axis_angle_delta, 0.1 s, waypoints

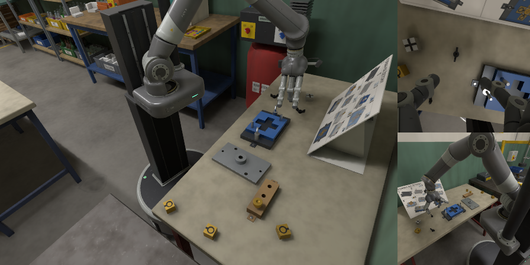R 442 435 115, 12 3 -99, 38 -92 2, 77, tips 0 -59 176, 30 124 157, 0 41 178, -30 124 157. Base. Camera 907 -425 725, -62 43 -66, 64 76 -10

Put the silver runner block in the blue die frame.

position: 0.1 7.7 -1.0; rotation: 0.00 -0.10 -0.99 35.5; gripper: 5.5; thumb: 0.0 1.8 0.0; index: 0.0 0.0 0.0; middle: 0.0 -0.4 0.0; ring: 0.0 0.0 0.0
base: 0.0 0.0 0.0
